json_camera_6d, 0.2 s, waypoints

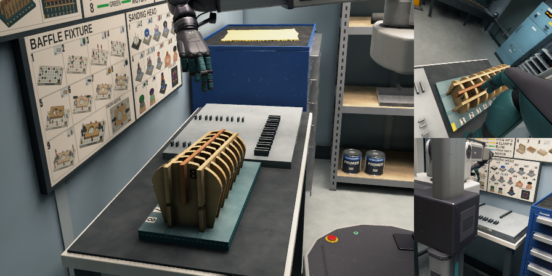R -14 -149 1162, 7 93 37, 29 34 -90, 83, tips 15 -2 122, 24 96 121, 7 97 123, -8 31 78, -18 32 70. Base. Camera 518, -4 -93 -36
{"arm": {"position": [-0.014, -0.149, 1.162], "rotation": [0.955, -0.167, 0.244, 0.288, 0.340, -0.895], "gripper": 0.083, "thumb": [0.015, -0.002, 0.122], "index": [0.024, 0.096, 0.121], "middle": [0.007, 0.097, 0.123], "ring": [-0.008, 0.031, 0.078], "little": [-0.018, 0.032, 0.070]}, "base": [0.000, 0.000, 0.000]}

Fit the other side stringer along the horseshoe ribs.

{"arm": {"position": [-0.016, -0.161, 1.192], "rotation": [0.983, -0.125, 0.133, 0.169, 0.355, -0.920], "gripper": 0.089, "thumb": [0.015, -0.006, 0.122], "index": [0.024, 0.100, 0.120], "middle": [0.007, 0.101, 0.123], "ring": [-0.008, 0.031, 0.077], "little": [-0.018, 0.033, 0.070]}, "base": [0.000, 0.000, 0.000]}
